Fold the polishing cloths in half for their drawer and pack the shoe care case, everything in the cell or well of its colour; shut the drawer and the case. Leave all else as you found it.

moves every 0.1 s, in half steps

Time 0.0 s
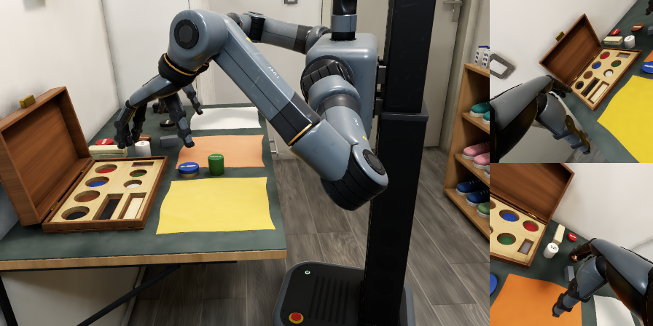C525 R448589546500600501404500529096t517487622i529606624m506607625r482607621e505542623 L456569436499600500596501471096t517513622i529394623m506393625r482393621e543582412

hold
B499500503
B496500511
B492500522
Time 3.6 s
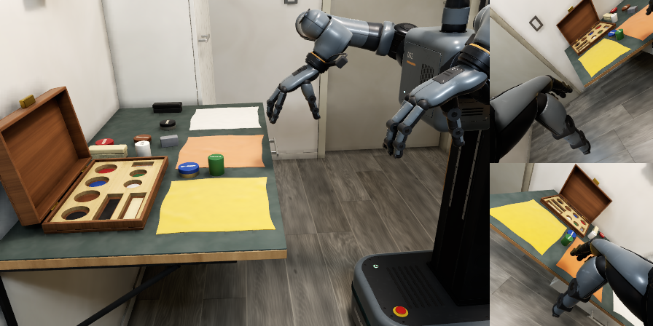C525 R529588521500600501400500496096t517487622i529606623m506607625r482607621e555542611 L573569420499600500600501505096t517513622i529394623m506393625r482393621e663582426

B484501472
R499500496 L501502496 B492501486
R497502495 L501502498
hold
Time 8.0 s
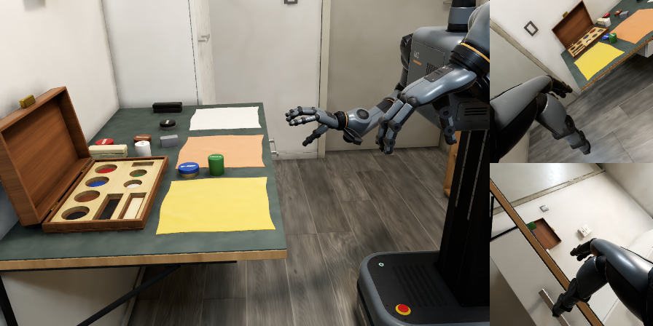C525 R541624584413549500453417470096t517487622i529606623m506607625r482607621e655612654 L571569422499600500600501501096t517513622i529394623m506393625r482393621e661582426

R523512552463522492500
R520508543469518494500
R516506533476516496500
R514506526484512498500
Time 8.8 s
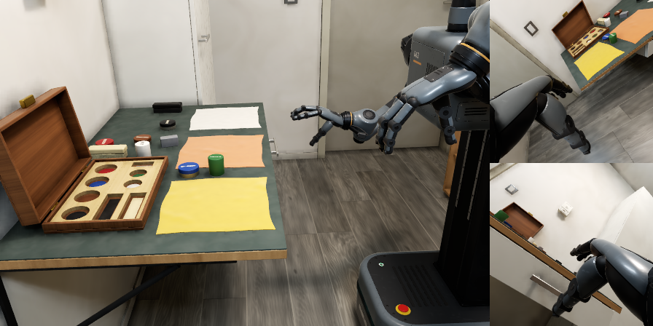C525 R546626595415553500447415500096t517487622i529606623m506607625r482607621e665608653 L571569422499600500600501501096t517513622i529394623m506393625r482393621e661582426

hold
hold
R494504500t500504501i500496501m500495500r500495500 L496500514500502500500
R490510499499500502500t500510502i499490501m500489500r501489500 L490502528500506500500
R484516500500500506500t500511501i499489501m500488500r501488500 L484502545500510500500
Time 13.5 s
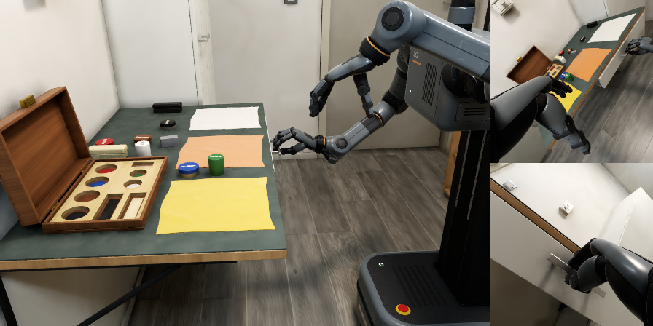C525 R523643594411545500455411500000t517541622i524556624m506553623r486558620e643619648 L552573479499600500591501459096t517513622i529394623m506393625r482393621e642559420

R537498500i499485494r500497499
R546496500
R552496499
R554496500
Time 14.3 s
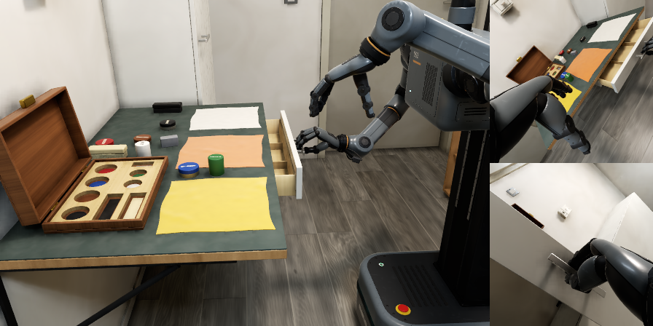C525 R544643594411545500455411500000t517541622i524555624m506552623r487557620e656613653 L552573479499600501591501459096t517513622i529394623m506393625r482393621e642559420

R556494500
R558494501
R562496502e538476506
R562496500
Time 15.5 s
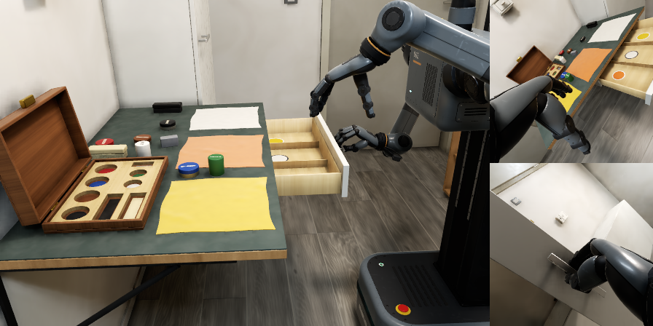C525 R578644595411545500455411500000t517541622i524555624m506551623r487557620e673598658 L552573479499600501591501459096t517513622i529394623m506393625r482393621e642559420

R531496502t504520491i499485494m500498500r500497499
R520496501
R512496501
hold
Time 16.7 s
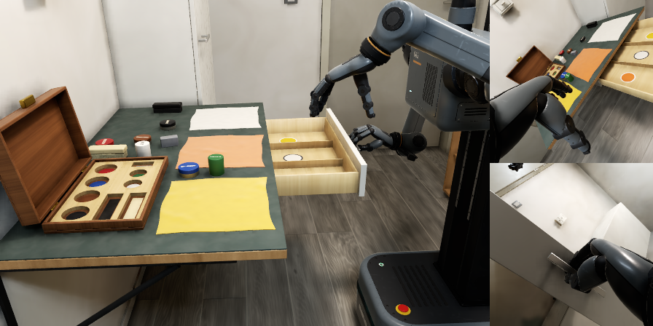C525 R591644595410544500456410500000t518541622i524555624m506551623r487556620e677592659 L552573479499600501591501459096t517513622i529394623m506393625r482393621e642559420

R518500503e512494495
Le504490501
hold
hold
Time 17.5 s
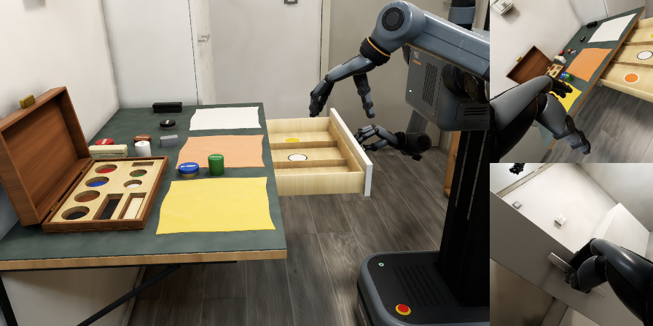C525 R595644595410545500455410500000t518541622i524555624m506551623r487556620e679590658 L552573479499600501591501459096t517513622i529394623m506393625r482393621e642558420

R529498499
R518498501
hold
hold
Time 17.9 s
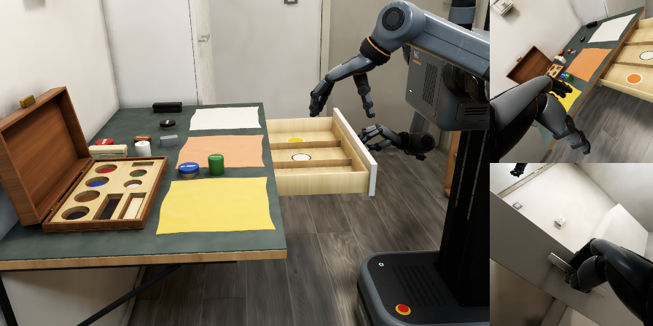C525 R597644595410544500456410500000t518541622i524555624m506551623r487556620e680589658 L552573479499600501591501459096t517513622i529394623m506393625r482393621e642558420

R515496500
R525496500
R529496499
R525496500t503520492i499484493m500496497r500497499
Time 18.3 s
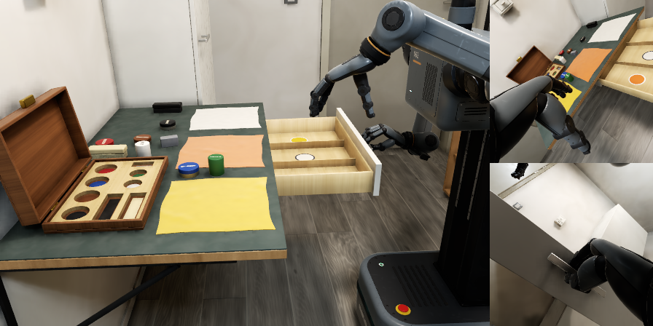C525 R601644595410545500455410500000t518541622i524555624m506551623r487556620e681588658 L552573479499600500591501459096t517513622i529394623m506393625r482393621e642558420

R516496500
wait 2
Rt502516494i499489495m500498499r500498499
Rt501505498i500496499m500499500r500499500
Rt500499500i500501500m500501500r500501500
Rt500499500i500501500m500501500r500502500
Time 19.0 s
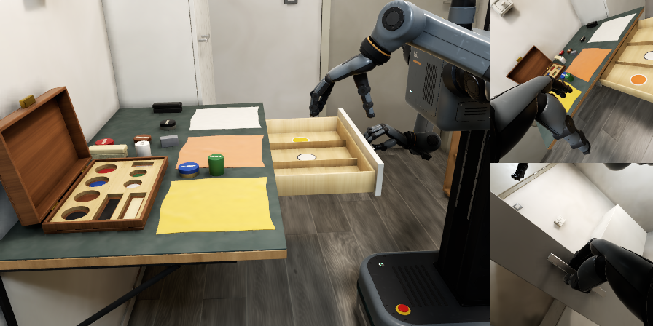C525 R602643595410544500456410500000t517539623i524556624m506551623r487556620e681587658 L552573479499600500591501459096t517513622i529394623m506393625r482393621e642558420

Rt500499500i500501500m500502500r500502500
Rt500499500i500502500m500503500r500503500
Rt500495500i501506500m500507500r500505500
Rt500486500i501512500m500514501r499508500
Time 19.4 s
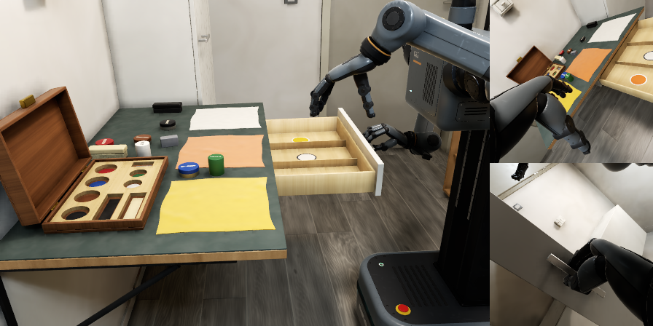C525 R603643595410544500456410500006t517535623i525560624m506556623r486561620e681587658 L552573479499600500591501459096t517513622i529394623m506393625r482393621e642558420

R502500501t500480500i502518500m500521501r499512501
Rt500485500i501513500m500514501r499515501
Rm500510501r499510501
hold
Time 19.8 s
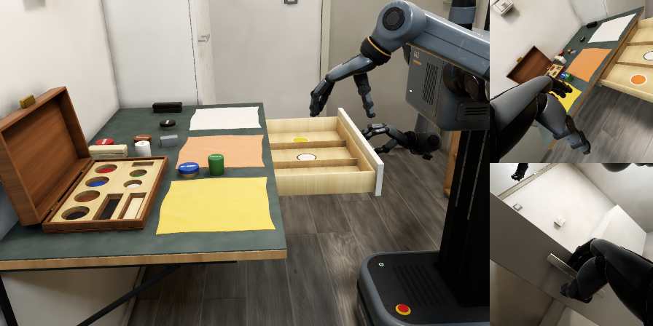C525 R603643595410544500456410500039t517519623i526575624m506574624r485575621e681587658 L552573479499600500591501459096t517513622i529394623m506393625r482393621e642558420

Rt500500501
Ri500500501
hold
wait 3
Le490516499
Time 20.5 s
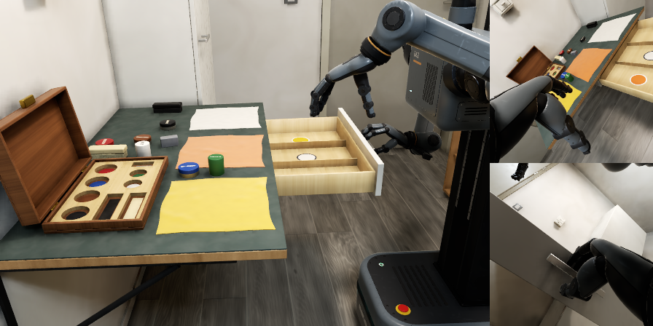C525 R603643595410544500456410500040t517519624i526575625m506575625r485575621e681587658 L552573479499600500591501459096t517513622i529394623m506393625r482393621e642558420

Re499500502 Le480536499
Le473546501
Le470550502
Le470550504
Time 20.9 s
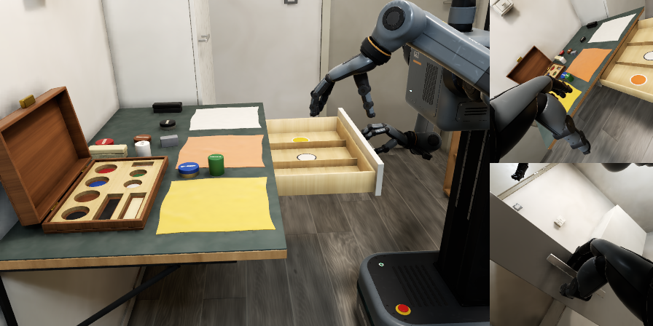C525 R603643595410544500456410500040t517519624i526575625m506575625r485575621e681587658 L552573479499600501591501459096t517513622i529394623m506393625r482393621e637567420

Le467550508
Le464550511
R502498501 L498500501t500498501i500502501m500503500r500503500e463548513
R513494499 L495502505t500492502i499508501m500508500r501508500e475524510
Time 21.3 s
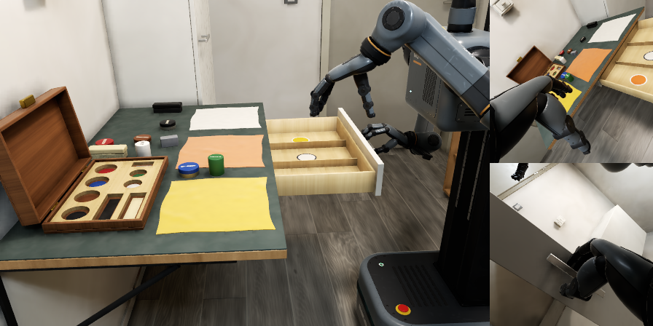C525 R603643595410544500456410500040t517519624i526575625m506575625r485575621e681587658 L552573480499600501591501459096t517512622i529394624m506393625r482394621e629579422

R523484500e496486507 L487504509t500489501i499511501m500512500r501512500e485498502
R526464503e486472521 L477506515t500490501i499511500m500512500r501512500
R523444506501500498500e472458534 L468508520t500488500i499511500m500512500r501512500
R512428509e457446544 L460510525t500488500i499512500m500512500r501512500
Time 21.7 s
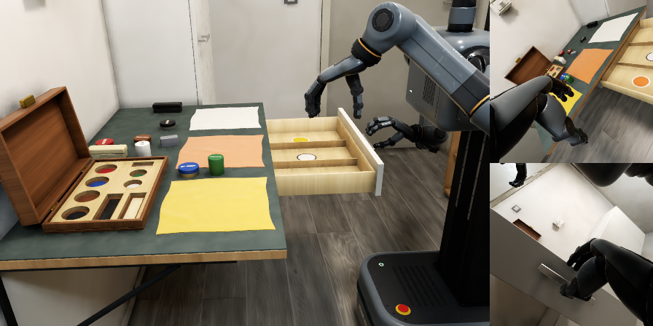C525 R608635596411545500455411500040t517519624i526575625m506575625r485575621e678580663 L547574483499600500591501459075t517500624i528408625m506408625r483408621e626576422

R498420514501500496500e443440545 L456510524t500488500i499511500m500511500r501511500
R476420514499502496500e439440542 L456510524499500502500t500496500i500505500m500505500r500505500
R451428512499502496500e444446531 L458510526t500496500i500503500m500504500r500503500e461488508
R430450506501500496500 L457510528i500502500m500501500e458500510
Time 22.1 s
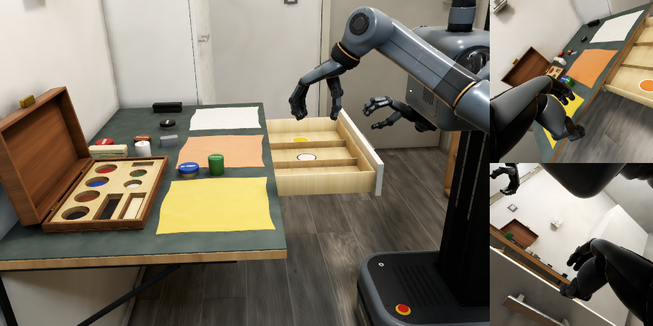C525 R603618599413548500452413500040t517519624i526575625m506575625r485575621e665567672 L538576488499600499591500459056t517490624i527418625m506417625r484417621e618570423

R419470501501500496500 L457510528t500490500i500506500m500503500
R421484500499500496500e484502504 L463508523t500501500i500501500m500501500
R430492498499500496500e541512486 L468504518t500501500i500499500
R435496497e597532464 L471504517t500503500
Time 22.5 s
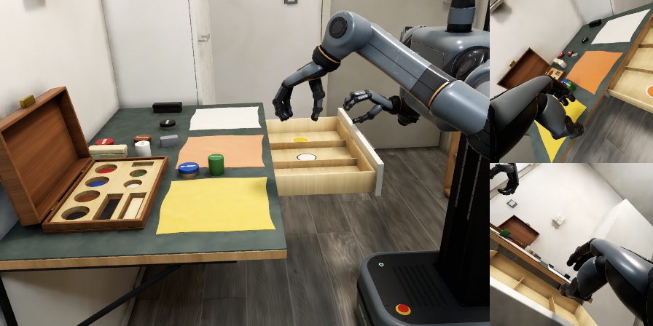C525 R586614598415552500448415500040t517519624i526575625m506575625r485575621e664567672 L529578493499600500591500459051t517487624i527420625m506419625r484418621e610569425

R425496501501500496500e596552451 L466508520
R412494504502500494500e547568463 L456510524
R404492501500502492500e502582478 L452512525
R403490499499502489500e478588482 L454512527
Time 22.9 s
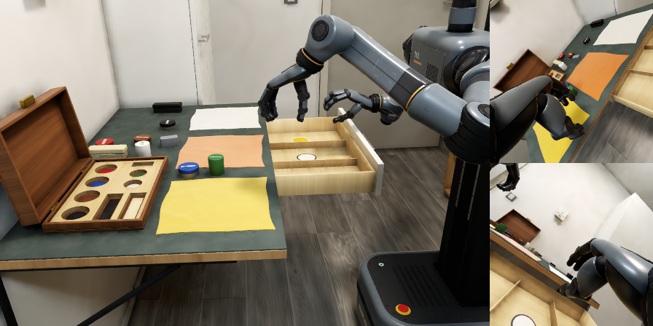C525 R568613598417556501444417500040t517519624i526575625m506575625r485575621e675582664 L520580498499600500591501459052t517488624i527419625m506419625r484418621e600571430

R406484494499502487500e462594480 L456512526
R407482490500502484500e439596480 L456510524
R407480484499502481500e409588486 L455510521
R407480477497502479500e378576490 L452512516
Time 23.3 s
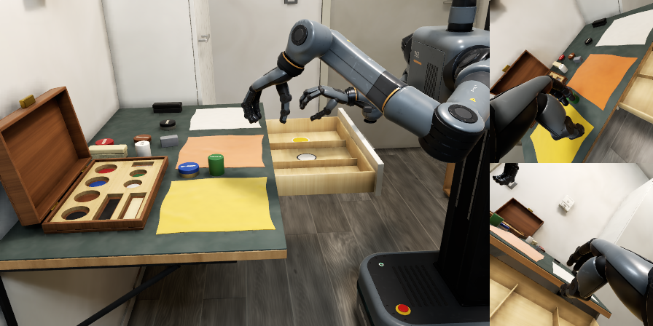C525 R547609596424565501435424501040t517519624i526575625m506575625r485575621e661601661 L510583503499600500591501459052t517488624i527419625m506419625r484418621e591572436

R408478473498502475500e358560489 L450514508
R409476470501502471500e347542482 L451514499
R410474466501502471500e344526471 L451512497501502502500
R410474464499502471500e349512462 L451512497
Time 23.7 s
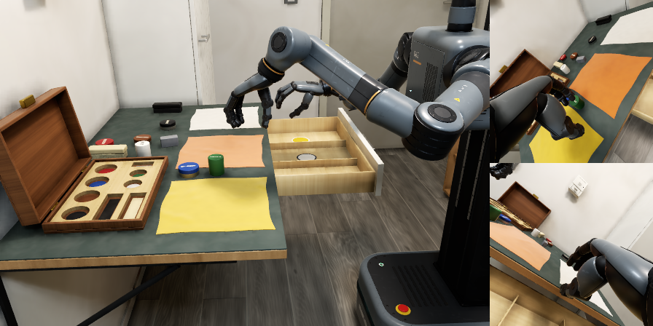C525 R527605589439579502421439502040t517519624i526575625m506575625r485575621e628611656 L499586504499600500591501458052t517488624i527419625m506419625r484418621e586573441

R413476462499502471500e358502452 L451514499500502500500
R414478458499504473500e366492442 L451512499
R416480451498504475500 L452512500
R420480443498504475500 L452510500
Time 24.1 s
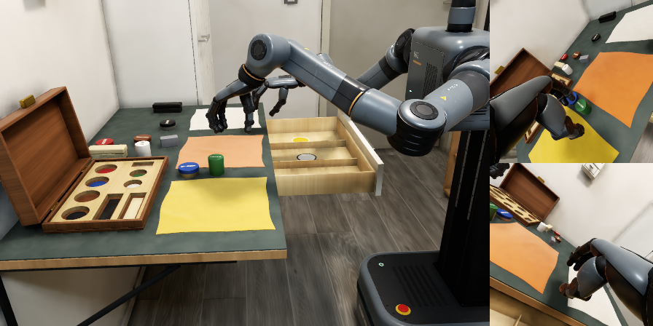C525 R509601580457590503410457504040t517519624i526575625m506575625r485575621e599609644 L488589504500600500591500458052t517488624i527419625m506419625r484418621e580573447

R425480439498504475500 L451512499499502502500
R428482437498502477500 L451512499
R428486435497502479500 L452512500
R429490432497504479500 L452512500
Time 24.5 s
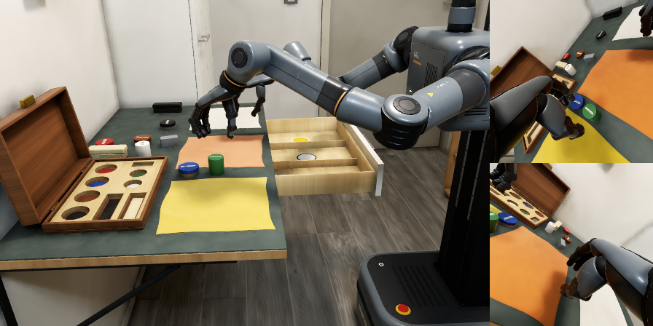C525 R494597567475597503404475507040t517519624i526575625m506575625r485575621e579602626 L477591503499600500590501457052t517488624i527419625m506419625r484418621e574572454

R432492430497504481500 L451510499
R434494431497504481500 L452510500
R436494435497504481500 L454510500499502502500
R442492439498502483500 L458510501
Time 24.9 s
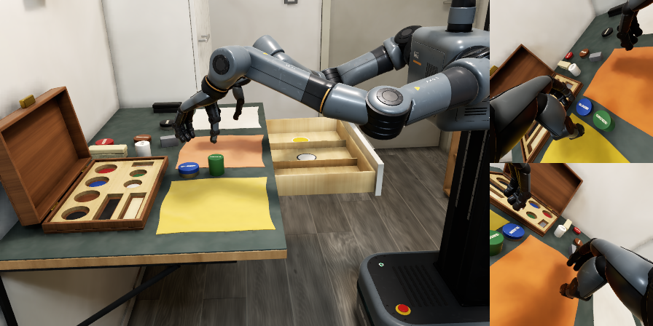C525 R480596552491600502401491510040t517519624i526575625m506575625r485575621e567589607 L466594503499600500590501456052t517488624i527419625m506419625r484418621e569570464

R452494448497502487500 L467508500
R463496459498502491500 L473504499
R476498473499502496500 L482502499
R486500482499502498500 L489502501
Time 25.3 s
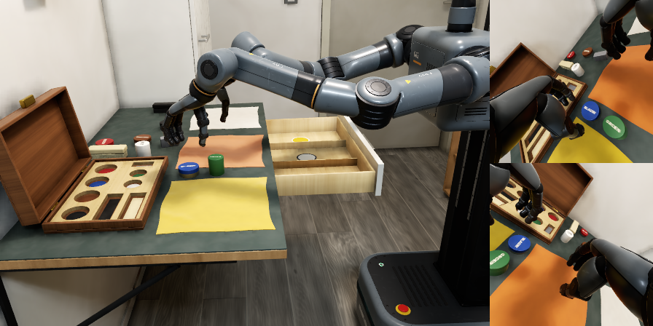C525 R472595543500600502401499511040t517519624i526575625m506575625r485575621e563578594 L460596503499600500590501456052t517488624i527419625m506419625r484418621e566567471

R494502490
hold
R500500500500500500500
R500500500
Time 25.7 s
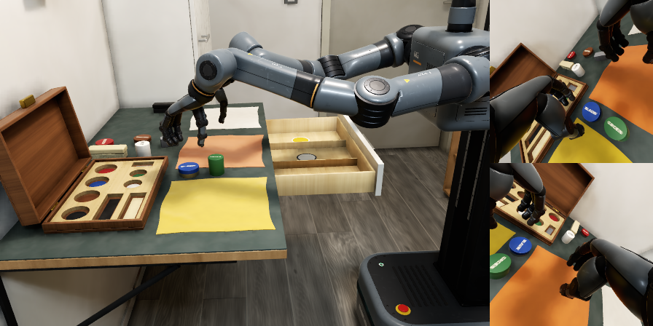C525 R471595542500600501401500512040t517519624i526575625m506575625r485575621e563576592 L459596503499600500590501456052t517488624i527419625m506419625r484418621e565567471

hold
B500500502
B500500511
B500500528
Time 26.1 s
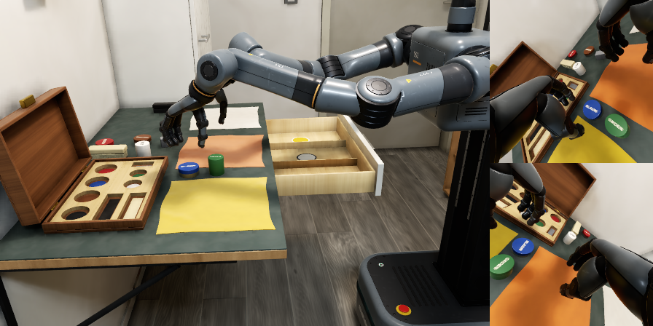C525 R471595541500600501401500511040t517519624i526575625m506575625r485575621e563576592 L459596502499600500590501457052t517488624i527419625m506419625r484418621e566567470

R501500496 L502500494 B500500547
R502500492 L503500490 B500500560
R502498492 B500500564
L502498499 B500500561
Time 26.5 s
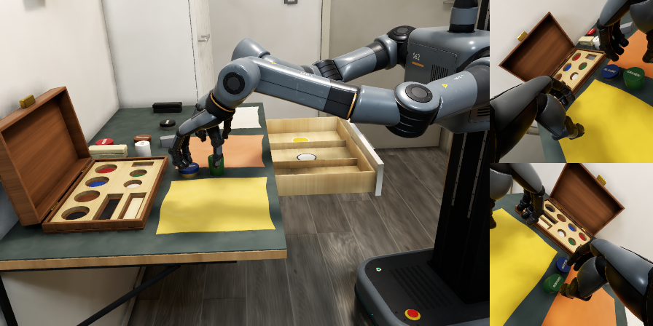C525 R476595505500600501400500492040t517519624i526575625m506575625r485575621e557576575 L472596464499600500597501475052t517488624i527419625m506419625r484418621e580567456

B500500552
L499498504 B500500538
R499500504 B500500520
L497500505
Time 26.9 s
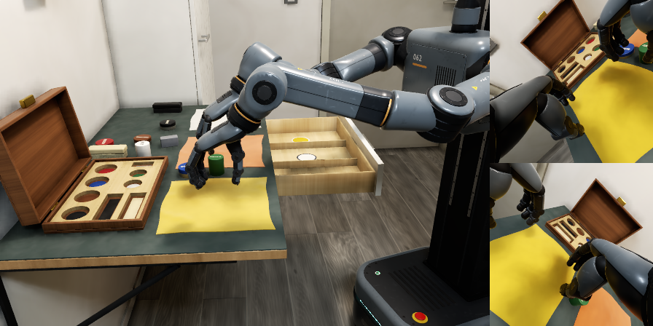C525 R481595487500600502402500482040t517519624i526575625m506575625r485575621e555576563 L482596446498600500599502484052t517488624i527419625m506419625r484418621e592567447

R498500508 L495500509
L498498506
hold
hold
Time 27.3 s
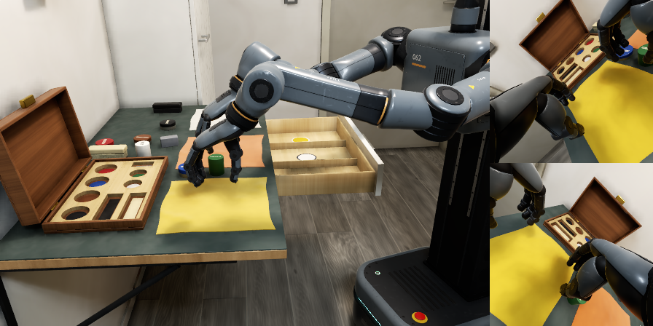C525 R481595489500600501402500482040t517519624i526575625m506575625r485575621e555577564 L481595448499600499599501484052t517488624i527419625m506419625r484418621e592567448

hold
hold
hold
R498510499t500495500i500505500m500505500r500504500 L498510499
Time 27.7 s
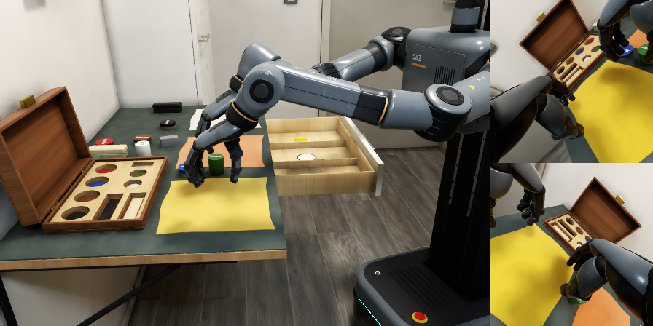C525 R481595489500600501402500482040t517519624i526575625m506575625r485575621e555577564 L481596448499600499599501484052t517488624i527419625m506419625r484418621e592567448

R494522500t500494500i501506500m500506500r499506500 L494522498
R489538501 L490538497
R485548500 L485548500
R486556498 L487556501
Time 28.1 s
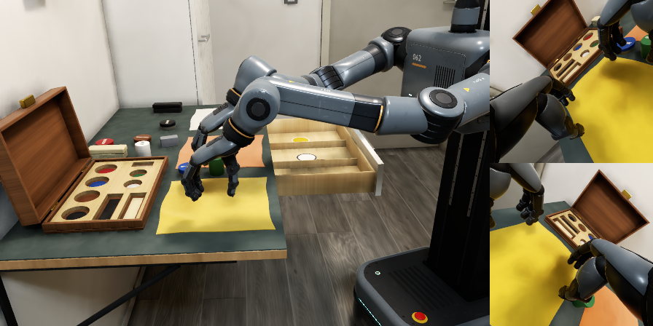C525 R478604488500600501402500482051t517513624i527580625m506581625r484581621e555579563 L478605447499600500599501484052t517488624i527419625m506419625r484418621e590569451

R488558499 L490556499500500500500
R492554500 L496552501
R498548501 L499546502
R500540500 L500538500
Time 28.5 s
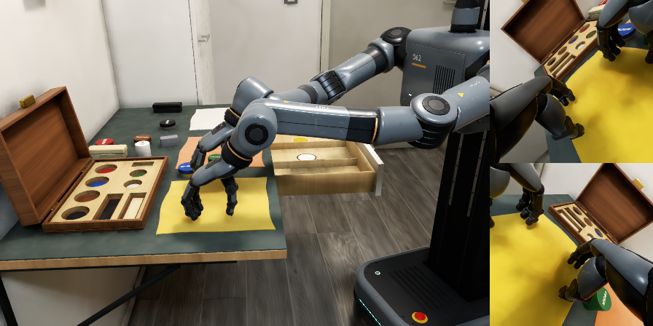C525 R476616488500600501402500482051t517513624i527581625m506581625r484581621e557583563 L477616447499600500599501484052t517488624i527419625m506419625r484418621e589573454

R502530501 L500528500
R502520501 L500518500
R500512500 L500512500
hold
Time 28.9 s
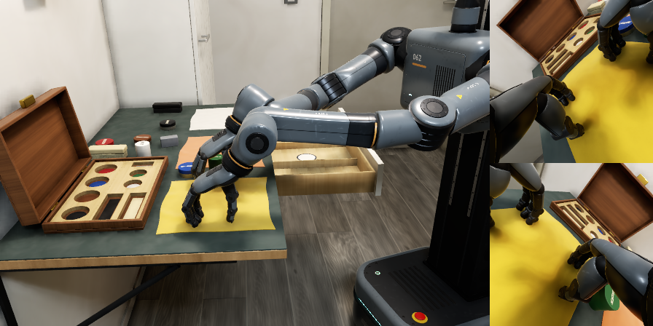C525 R477619488500600501402500482051t517513624i527580625m506581625r484581621e558585563 L477619447499600500599501484052t517488624i527419625m506419625r484418621e589574455

R501504498500498500500
hold
Rt500499499
Rt500505500i500497500m500497500r500497500 Lt500497500i500503500m500503500r500503500
R500504500499500502500t500506500i500495500m500495500r500495500 L500504500502500501500t500495500i500505500m500505500r500505500
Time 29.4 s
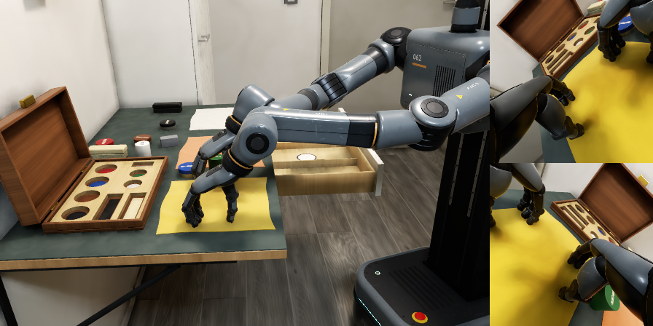C525 R477619488499600501402500482051t517513623i527580625m506581625r484581621e558585563 L477619447499600499599501484052t517488624i527419625m506419624r484419621e589574455

L500504500501500502500
R498504499499500502500i499494500m500495500r500495500 Lt500495500i500505500m500505500r500505500
Rt500505500m500496500r500496500 Lt500495500i500504500m500504500r500504500
hold
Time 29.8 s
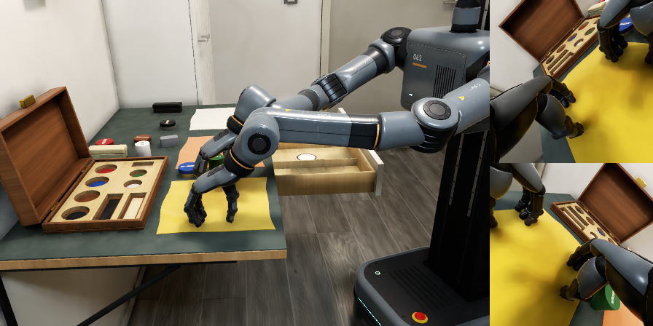C525 R477619488498600501402498482043t516515624i526574625m506574625r485575621e558585564 L478619447498600500599502484044t517486624i526425625m506426624r485425621e590575454

Rt501506499i500496499r500495500 Lr500502500
Rt502516497i499491498m500496499r501493500 Lt500494499
R498506501t501507499i500496499m500498500r500496500 L496504501t500495499i500502500m500501500r500503500
R498504501t500501500i500500501 Lt501487498i499507499m500503499r501506500
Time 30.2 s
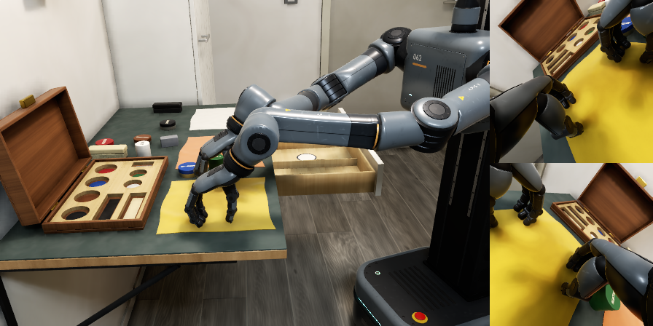C525 R477619488498600501402498482029t517523623i525567624m506571624r486568621e558586564 L477619447498600500599502484040t517484624i526427625m506427624r485427621e590575454

Ri500499501m500496501r500497500 Lt502477495i499512497m500507498r501506500
Ri500497501 Lt502472493i499516496m500509498r500505500
Rm500495500 Lt502478494i499513497m500508499r500505500
R500504500t500510499i500495499m500498499r500496500 L500500500t501487496i499509498m500507499r500505500
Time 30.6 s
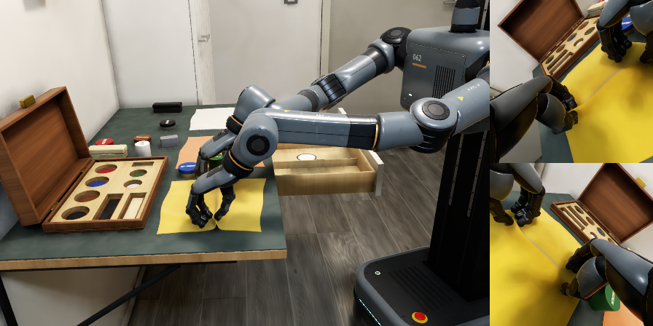C525 R477619488498600500402498482029t517521623i525566625m506568625r486566621e558586564 L477620448498600500599502484002t518458618i525442621m506436623r486434621e590575454

Rt501521496i499490497m500495498r500496500 Lt501493498i499507499m500506499r501506500
Rt503529492i499485495m500493497r500496500 Lt500495499m500505500r501506500
Ri499488496m500493498r500496500 Lt500498500i500505499r501506500
Rt501510497i499494498m500495499r500496500 Lt500502502i500503500m500502501r500505500
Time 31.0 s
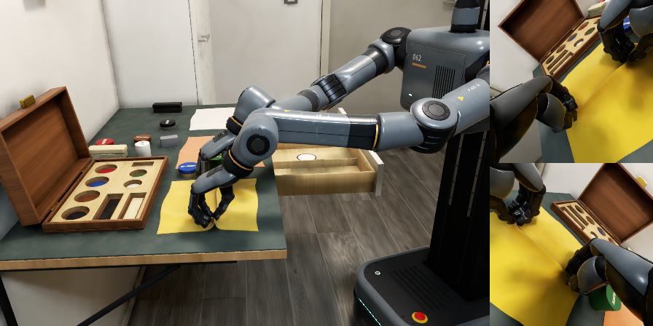C525 R477620488498600501402498482001t518541619i524556622m506561622r486561621e558586564 L477620448497600500599503484000t518457619i524443623m506442622r486441621e590575454

Rt500502500i500497500m500498501r500496500 Lt499504502i500502500m500501501r500504500
Rt500498501i500498500m500500501r500496500 Lt499506503i500501501m500500501
Rt499496502i500499501r500496500 Lt499506502m500500501r500503500
Rt499496502m500500501 Lt500505502
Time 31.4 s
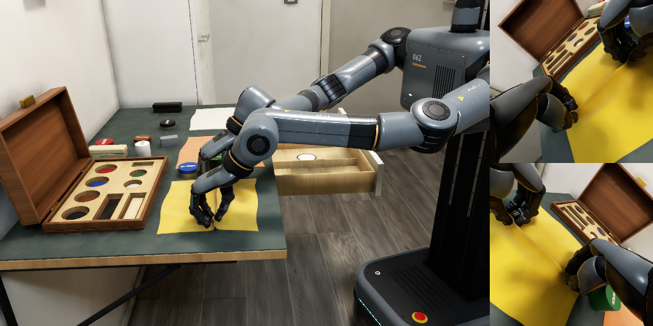C525 R477620488498600501402498482002t518539621i524555623m506559623r487556621e558586564 L477620448497600500599503484002t517462621i524444623m506443623r487445621e590575454

Rt499495502i500501501r500498500 Li500499501r500502500
R499502502r500498500 Lt500503501
Rt500497501 Lr500501500
Rt500497501
Rt500496501r500499500 Lt500503501
hold
Li500498501
Rt500502500i500498500m500499500 Lt500497500i500502500m500502500r500501500
